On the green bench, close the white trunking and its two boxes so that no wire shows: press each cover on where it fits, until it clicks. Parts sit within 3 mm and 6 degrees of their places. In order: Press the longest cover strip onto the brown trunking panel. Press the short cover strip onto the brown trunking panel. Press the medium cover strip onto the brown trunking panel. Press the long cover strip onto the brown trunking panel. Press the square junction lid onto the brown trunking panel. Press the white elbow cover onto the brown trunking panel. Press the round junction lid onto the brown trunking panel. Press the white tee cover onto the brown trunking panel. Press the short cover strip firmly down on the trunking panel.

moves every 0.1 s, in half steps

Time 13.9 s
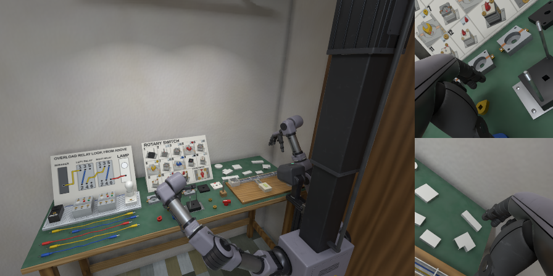C521 R611632560500600500463500593096t515488623i526605624m505606625r484606622l460602603e641649496 L460672464500600500537500407096t515512623i526395624m505394625r484394622l460398603e508668391

hold
R500498500 L500498500
R500494500e500494500 L500494500e500494500
R500486500e500484498 L500486500e500486500
R500478500e500478498 L500480500e500480500
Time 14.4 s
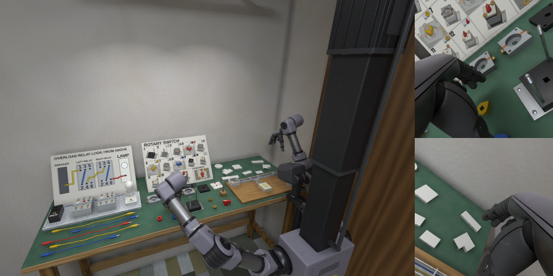C521 R612630559500600500463500593096t515488623i526605624m505606625r484606622l460602603e641648496 L460669464500600500537500407096t515512623i526395624m505394625r484394622l460398603e509666391

R500472500e500472500 L500474500e500474500
R500468500e500466500 L500468500e500468500
R500460500e498464504 L500460500e500460500
R498456502e498462506 L500456500e500458502
R498450502e498458502 L500450500e502452504
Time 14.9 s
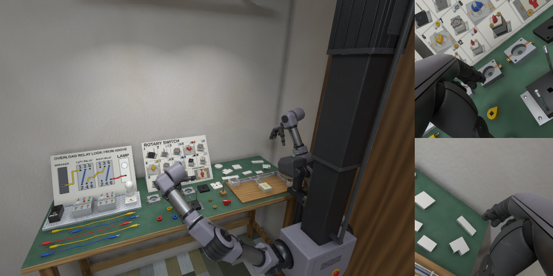C521 R612620560500600500463500593096t515488623i526605624m505606625r484606622l460602603e641639496 L460659464500600500537500407096t515512623i526395624m505394625r484394622l460398603e509656391

R498446502e500454500 L500446500e502450506
R500444500e502454498 L500446500e502448506
R500446500e502454498 L500452500e502452504
R498452502e500456500 L500456500e500456500
R498452502e500456500 L500456500e500456500
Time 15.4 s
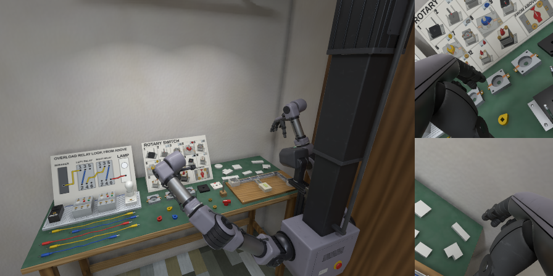C521 R612607559499600501463499593096t515488623i526605624m505606625r484606622l460602603e641627496 L460645464500600500537500407096t515512623i526395624m505394625r484394622l460398603e509643392

R498452502e500456500 L500456500e500456500
R498452502e500456500 L500456500e500456500
R498450502e502456498 L500452500e500454502
R500448502e502454498 L500452500e502454502
R500452502e500456500 L500458500e500456500
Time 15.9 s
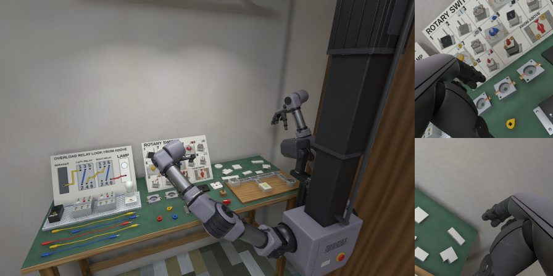C521 R612594559499600501463498593096t515488623i526605624m505606625r484606622l460602603e641614496 L460633464500600500537500407096t515512623i526395624m505394625r484394622l460398603e509631392

R500452502e500456500 L500456500e500456500
R498452502e500456500 L500454500e500456500
R498450502e500454498 L500452500e500454502
R498448502e500454498 L500452500e500454502
R498450502e500456500 L500454500e500454502
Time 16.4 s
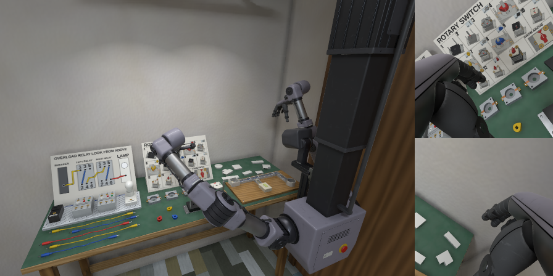C521 R612582559499600501463498593096t515488623i526605624m505606625r484606622l460602603e641601496 L460620464500600500537500407096t515512623i526395624m505394625r484394622l460398603e509618392

R498452502e500456500 L500456500e500456500
R498452502e500454500 L500456500e500456500
R498452502e500456500 L500456500e500456500
R500450502e500454500 L500452500e500454502
R500450502e500454500 L500452500e500454502
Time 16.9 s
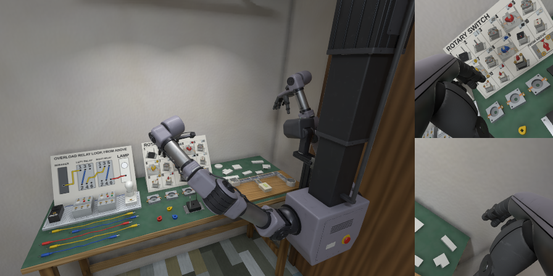C521 R612569559499600501463499593096t515488623i526605624m505606625r484606622l460602603e641589496 L460608464500600500537500407096t515512623i526395624m505394625r484394622l460398603e509606392

R498452502e500456500 L500456500e500456500
R498452502e500456500 L500456500e500456500
R498448502e500454498 L500452500e500454502
R500450502e500456498 L500454500e500456500
R500450502e500454500 L500454500e500454500
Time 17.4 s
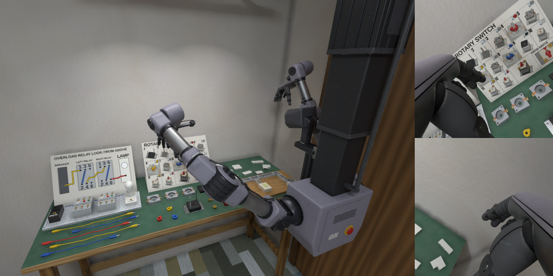C521 R612557559499600501463498593096t515488623i526605624m505606625r484606622l460602603e641576496 L460596464500600500537500407096t515512623i526395624m505394625r484394622l460398603e509593392

R498452502e500456500 L500456500e500456500
R498450502e500454498 L500452500e500454502
R498450502e500456498 L500452500e500454502
R500452500e500456500 L500454500e500456500
R500452502e500456500 L500456500e500456500
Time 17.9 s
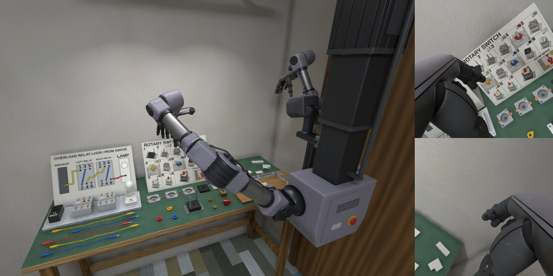C521 R612544559499600501463499593096t515488623i526605624m505606625r484606622l460602603e641564496 L460583464500600500537500407096t515512623i526395624m505394625r484394622l460398603e509581392

R498454502e500456500 L500458500e500458500
R498454502e500456500 L500458500e500456498
R498460500e500454498 L500464500e498462494
R500468500e502460494 L500470500e498468496
R500476500e502472496 L500476500e500476498
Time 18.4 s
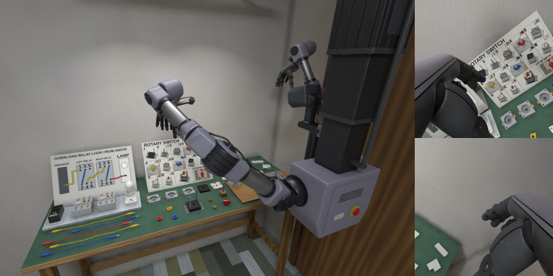C521 R611534560500600500463500593096t515488623i526605624m505606625r484606622l460602603e641552496 L460573464500600500537500407096t515512623i526395624m505394625r484394622l460398603e508570391

R500484500e500484498 L500484500e500484500
R500490500e500490500 L500488500e500490500
hold
hold
hold
hold
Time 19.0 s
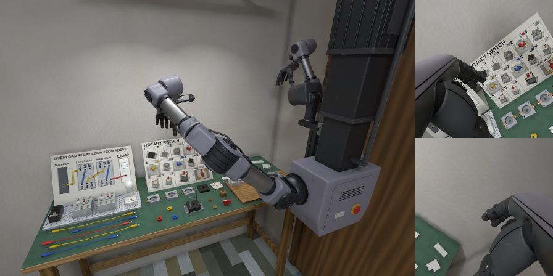C521 R611532560500600500463500593096t515488623i526605624m505606625r484606622l460602603e641550496 L460572464500600500537500407096t515512623i526395624m505394625r484394622l460398603e508568391

B500505500
B500515500
B501528500
B501541500
B501552500
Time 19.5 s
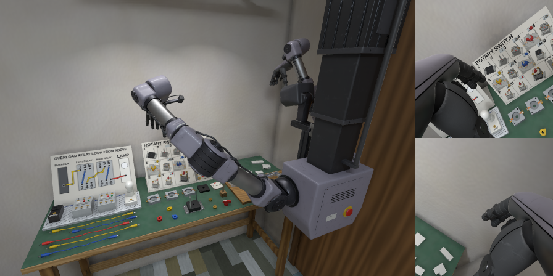C521 R599532555500600500463500593096t515488623i526605624m505606625r484606622l460602603e631550492 L447572460500600500537500407096t515512623i526395624m505394625r484394622l460398603e498568387

B501559500
B501562500
B501563500
B501559500
B501553500
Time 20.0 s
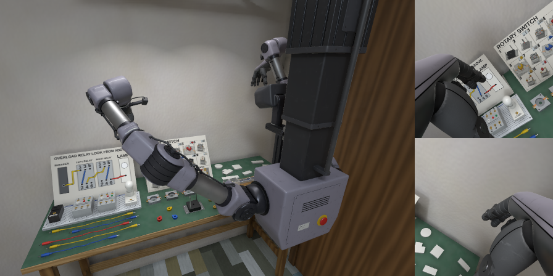C521 R568532543500600500463500593096t515488623i526605624m505606625r484606622l460602603e600550480 L416571448500600500537500407096t515512623i526395624m505394625r484394622l460398603e468568375

B501543500
B500532500
B500519500
B500507503
B500500514
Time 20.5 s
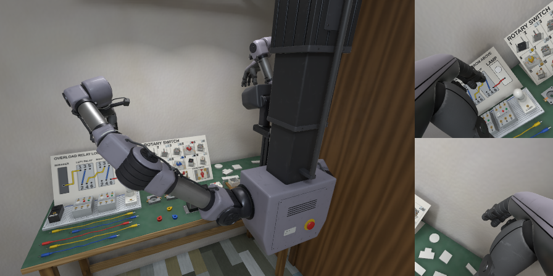C521 R556532539500600500462500593096t515488623i526605624m505606625r484606622l460602603e586550475 L405572442500600500538500407096t515512623i526395624m505394625r484394622l460398603e454568370

B500498530
B500499546
B500500558
B500501566
B500501565
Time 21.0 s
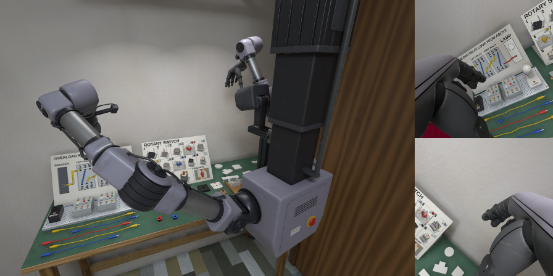C521 R531532533500600500445500583096t515488623i526605624m505606625r484606622l460602603e575550477 L402572409500600500555500417096t515512623i526395624m505394625r484394622l460398603e463568350

L500500500 B500501561
B500500551
B500500537
B500500519
hold
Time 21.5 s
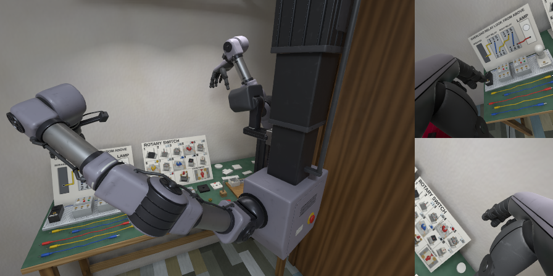C521 R514532527500600500434500575096t515488623i526605624m505606625r484606622l460602603e564549477 L404572385500600500566500425096t515512623i526395624m505394625r484394622l460398603e475568333

hold
hold
hold
hold
R500498500 L500498500
R500492500e500492500 L500492500e500492500
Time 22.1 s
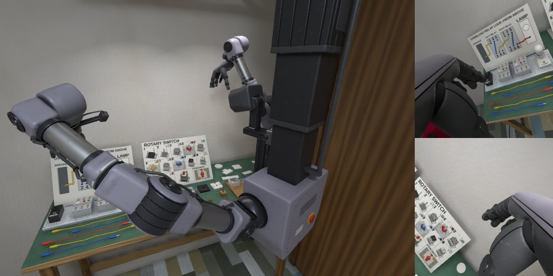C521 R515532527500600500434500575096t515488623i526605624m505606625r484606622l460602603e564550477 L404571386500600500566500425096t515512623i526395624m505394625r484394622l460398603e474567333

R500482500e502480498 L500482500e500482500
R500472500e502470498 L500472500e500472498
R498464500e500464500 L500466500e500466498
R500456500e496462504 L500458500e500458500
R500450500e496460504 L500450500e500452504
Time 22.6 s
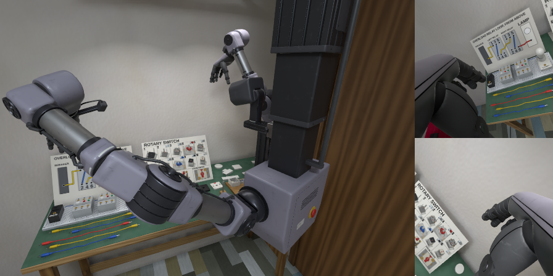C521 R515524527500600500434500575096t515488623i526605624m505606625r484606622l460602603e564542477 L404563386500600500566500425096t515512623i526395624m505394625r484394622l460398603e474560333

R498444502e500456502 L500444500e501448508
R498446502e502454500 L500448500e500450506
R498450502e502456500 L500454500e500454502
R498450502e500456500 L500454500e500454502
R498450500e500456500 L500454500e500456502
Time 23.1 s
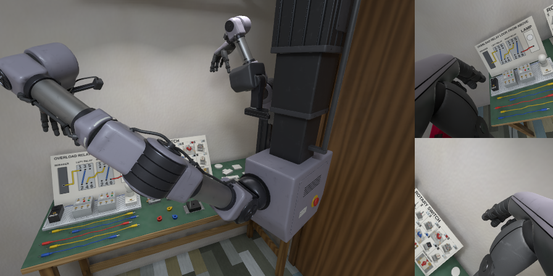C521 R515511527499600501434498575096t515488623i526605624m505606625r484606622l460602603e564529477 L404550386500600500566500425096t515512623i526395624m505394625r484394622l460398603e475546334

R498450500e500454500 L500454500e500454500
R498452502e500456500 L500456500e500456500
R498452502e500456500 L500456500e500456500
R498452502e500456500 L500456500e500456500
R498450500e500454498 L500454500e500454500
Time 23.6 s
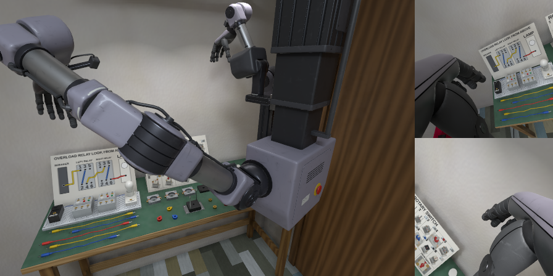C521 R515498527499600501434498575096t515488623i526605624m505606625r484606622l460602603e563517477 L404537386500600500566500425096t515512623i526395624m505394625r484394622l460398603e475534334

R498450500e500454498 L500454500e500454502
R498452502e500456500 L500456500e500456500
R498452502e500456500 L500456500e500456500
R498450502e502456500 L500452500e500454502
R498452500e500456500 L500454500e500454502
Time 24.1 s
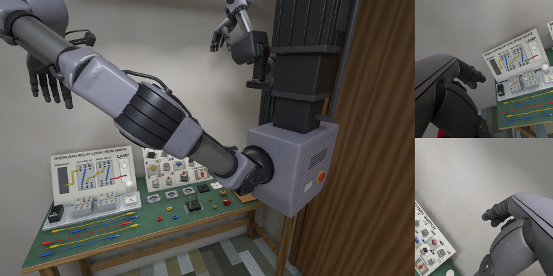C521 R515486527499600501434499575096t515488623i526605624m505606625r484606622l460602603e563504477 L404525386500600500566500425096t515512623i526395624m505394625r484394622l460398603e475521334

R498450500e500454500 L500454500e500454502
R498450502e500454500 L500454500e500456500
R498450502e502454500 L500452500e500454502
R498452502e502456500 L500454500e500456502
R498452500e500456500 L500456500e500456500
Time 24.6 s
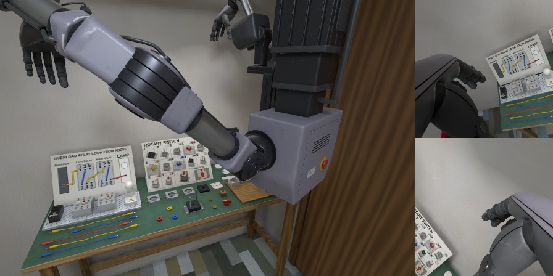C521 R515473527499600501434498575096t515488623i526605624m505606625r484606622l460602603e564492477 L404512386500600500566500425096t515512623i526395624m505394625r484394622l460398603e475508334

R498452502e500456500 L500458500e500458500
R498456502e500456500 L500460500e500458498
R500464502e504452496 L500466500e499464492
R500474500e504466496 L500476500e500474494
R500484500e502480498 L500484500e500484498
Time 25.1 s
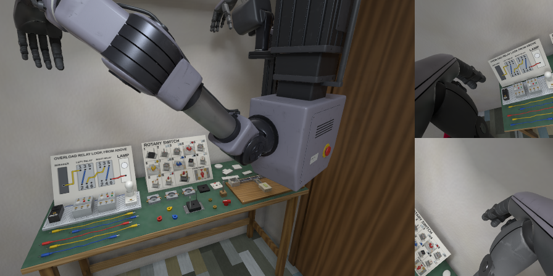C521 R515463527500600500434500575096t515488623i526605624m505606625r484606622l460602603e564480477 L404503386500600500566500425096t515512623i526395624m505394625r484394622l460398603e474498333

R500494500e500494500 L500492500
hold
hold
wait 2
Rr501492501l500499501
Rr503462496l504480506
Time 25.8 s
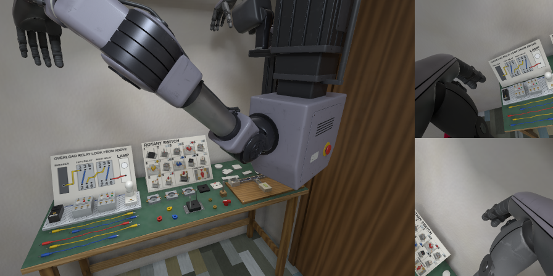C521 R515462527500600500434500575096t515488623i526605624m505606625r484602622l461601604e564480477 L404502386500600500566500425096t515512623i526395624m505394625r484394622l460398603e474498333

Rr505437470l511449498
Rr504446450l512438471
Rr502472454l508458452
Rr500494475l503484461
hold
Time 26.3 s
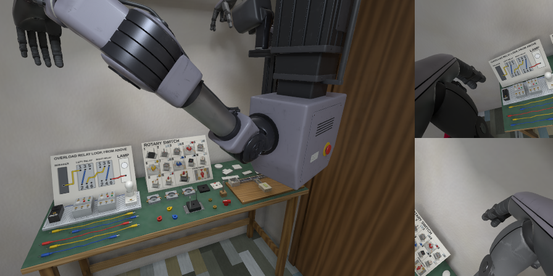C521 R515462527500600500434500575096t515488623i526605624m505606625r489540571l473537564e564479477 L404502386500600500566500425096t515512623i526395624m505394625r484394622l460398603e474498333

Rr500500494l500500495
R496496506502500504500t500503501i500497501m500497500l500501497
R491490519505500510500t500507501i499493501m500493500e488516523
R489486535509498517500t500510501i499490501m500490500e472534548
R484486549512498525500t500511501i499490500m500489500
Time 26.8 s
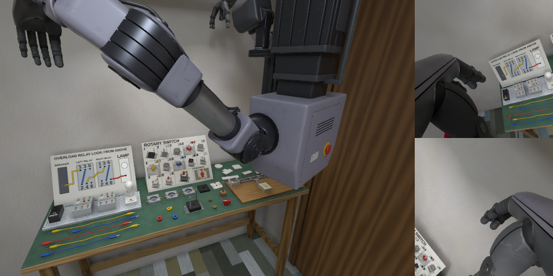C521 R512460532490599505434490574086t515496624i525596626m505598625r489540566l473538560e561483482 L404502386500600500566500425096t515512623i526395624m505394625r484394622l460398603e474497333

R483490561514500529500t500510500i499490500m500489500
R485498569514504531500t500511500i499490500m500489500
R491508571516504531500t500511500i499490500m500489500
R497518572516506531500t500511500i499490500m500489500
R503534572514508529500t500511500i499490500m500489500
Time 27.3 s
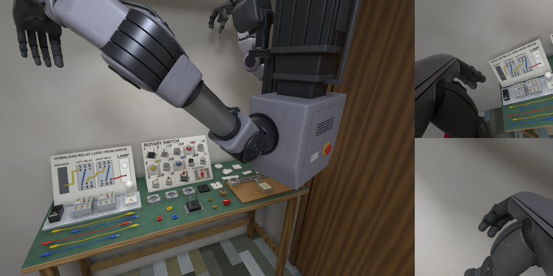C521 R509461551464591520443461573054t515512625i524581626m505581625r489540566l473538560e553500500 L404502386500600500566500425096t515512623i526395624m505394625r484394622l460398603e474498333

R507554572514510529500i500497499m500496499r500500499l500500499
R513570569514512525500t500498500i500499500m500499500r500501500
R521580561512514521500t500499500i500498500m500498500
R526586550509516519500t500501500
R527588538507516515500t501515498i499493499m500494499r500500499l500500499
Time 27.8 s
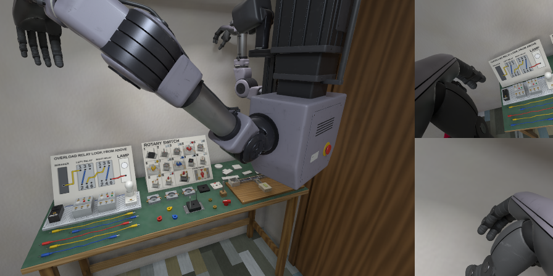C521 R513481568449578535463443573045t515516625i523576626m505576625r489541566l473538559e547532515 L404502386500600500566500425096t515512623i526395624m505394625r484394622l460398603e474498333

R529592532505514512500t500501500i500499500m500499500r500499500l500500501
R526592526503514508500t500503500i500498500m500498500l500500501
R522600524500514506500t499495501i500502501m500502501l500500501
R518600523500512502500i500501500
R514600521498510500500
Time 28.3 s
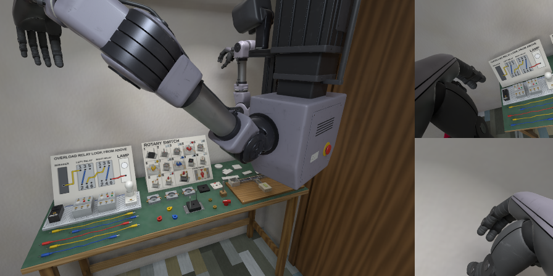C521 R519507575449574543476439576041t515519625i523575626m505575626r489540566l473538560e549562518 L404502386500600500566500425096t515512623i526395624m505394625r484394622l460398603e474498333

R507594515494510498500
R505596512494508496500
R505598508494506496500
R506602504494506496500
R504600500492506497500
